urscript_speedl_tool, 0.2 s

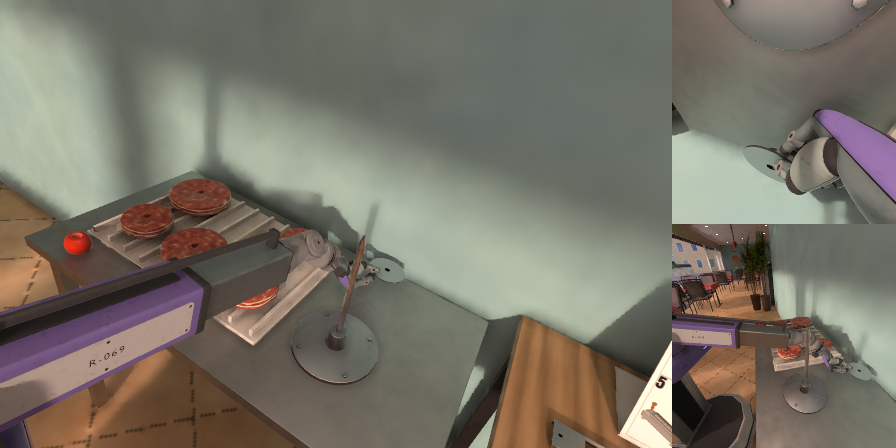R 223 659 782, 91 -4 40, 4 100 2, 0, tips 15 46 120, 22 58 122, 7 58 121, -8 29 65, -17 31 56. Base. Camera 725, 10 56 82, 98 -17 0

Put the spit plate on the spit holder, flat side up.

speedl(in_tool([-0.002, -0.037, 0.001, 0.16, 0.00, 0.02]), a=5)
rq_move(255)
set_thumb([0.000, 0.000, 0.000])
set_index([0.000, 0.000, 0.000])
set_middle([0.000, 0.000, 0.000])
set_ring([0.000, 0.000, 0.000])
set_little([0.000, 0.000, 0.000])
set_base([0.000, 0.000, 0.00])
